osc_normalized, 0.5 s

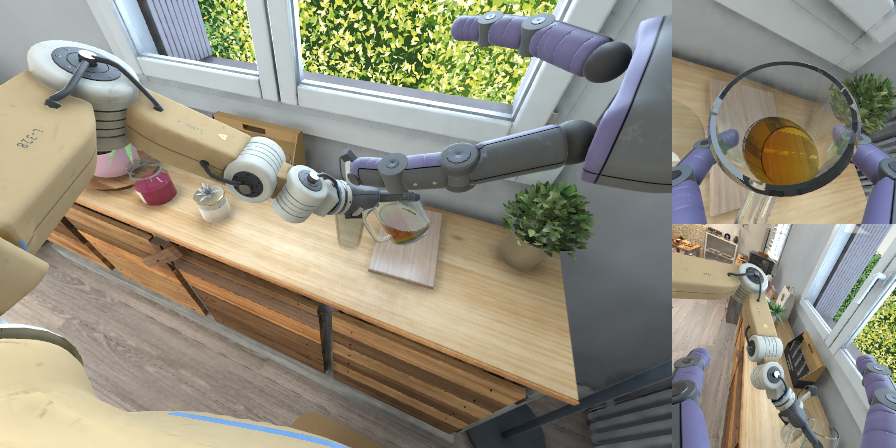R 299 56 512, 27 94 -20, 92 -19 34, 126, tips 0 -74 146, 0 74 147. L 539 103 196, 73 -47 -49, -12 -80 58, 86, tips 0 53 146, 0 -50 147. Camera 93 33 591, 63 28 -73, 40 -92 0

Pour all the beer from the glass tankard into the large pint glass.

[0.000, 0.003, 0.000, 0.000, 0.000, 0.000, -1.00, 0.000, 0.000, 0.000, 0.000, 0.000, 0.000, 0.012, 0.093, 0.070, -0.503, 0.086, -0.005, -0.13, 0.000, 0.000, 0.000, 0.000, 0.000, 0.000]
